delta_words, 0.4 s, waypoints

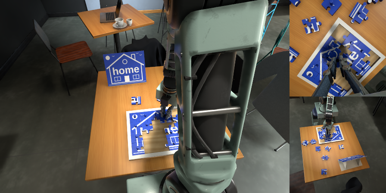R 100 579 386, 0 100 0, 87 0 -49, 11. Base. Camera 663, 0 76 65, 100 0 0

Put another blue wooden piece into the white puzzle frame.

R left 34 down 14 near 21 tipaway 0 close 11 B500500500
